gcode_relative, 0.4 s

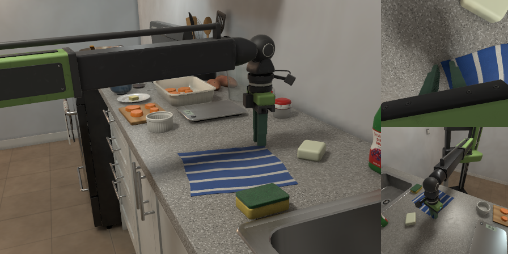R 723 -563 22, 0 0 -100, -83 -56 0, 24. Camera -285 -849 435, 84 42 -33, 43 -90 -5

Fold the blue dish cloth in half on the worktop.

G91 G1 X-0.7 Y0.6 Z-3.2 A-0.2 B0.0 C0.0 S24.1
